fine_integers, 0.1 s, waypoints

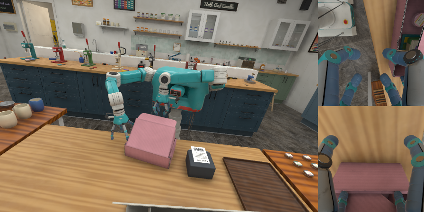R 562 -230 880, 1 23 -97, -69 70 16, 126, tips 0 -70 124, 70 0 123, 0 70 123, -70 0 123. L 404 -56 984, 3 0 -100, 72 69 2, 50, tips 0 33 123, 31 0 122, 0 -31 122, -31 0 122. Base. Camera 1190 99 1387, -89 -20 -41, -26 96 9
56211,-23030,87970,-11311,28156,3177,12610,0,-6952,12354,6973,0,12294,0,7021,12300,-7019,0,12286,40447,-5635,98423,12216,28636,232,5048,0,3305,12251,3095,0,12198,0,-3082,12190,-3092,0,12186,0,0,0

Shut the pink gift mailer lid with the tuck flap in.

56185,-23019,87612,-11432,28199,3068,12431,0,-6943,12358,6983,0,12286,0,6826,12390,-6836,0,12278,40689,-5777,98420,12157,28509,320,5901,0,3619,12330,3674,0,12298,0,-3653,12291,-3596,0,12287,7,0,0
